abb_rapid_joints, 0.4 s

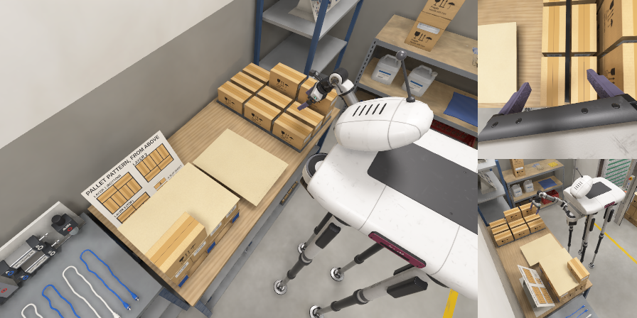R joints 113 78 -54 110 -83 97 -16, 519 -400 1138, 52 6 -85, 17 -98 4, 110. Torso joints 684. Base. Camera 173 598 2081, 34 -45 -83, -79 -61 0
MoveAbsJ [113.4,77.9,-54.2,109.6,-83.0,96.6,-15.5], vmax, fine, tool0;
g_MoveTo 109.9;
Set_torso [684.2];
Set_base [0.0,0.0,0.0];

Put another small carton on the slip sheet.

MoveAbsJ [110.6,79.3,-55.2,91.8,-87.7,93.3,-22.1], vmax, fine, tool0;
g_MoveTo 110.0;
Set_base [-0.2,-0.1,0.0];
